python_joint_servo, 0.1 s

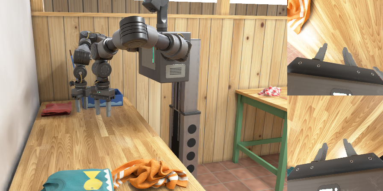R joints 96 -2 -113 82 -68 10 42, 526 -8 163, 0 0 -100, -74 -67 0, 51. L joints 108 37 -119 118 -68 5 29, 463 266 212, 0 0 -100, 64 -77 0, 50. Torso joints 812. Base. Camera 700 1448 590, -34 -91 -24, -94 35 0
right.servo_j([1.683, -0.038, -1.965, 1.424, -1.193, 0.166, 0.736])
right.gripper.move(0.051)
left.servo_j([1.890, 0.650, -2.075, 2.068, -1.183, 0.083, 0.498])
left.gripper.move(0.050)
torso.move(0.812)
base.move(0.000, 0.000, 0.000)

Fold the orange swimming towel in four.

right.servo_j([1.683, -0.032, -1.965, 1.429, -1.191, 0.164, 0.735])
left.servo_j([1.890, 0.643, -2.074, 2.066, -1.184, 0.084, 0.503])
base.move(-0.018, -0.001, 0.111)
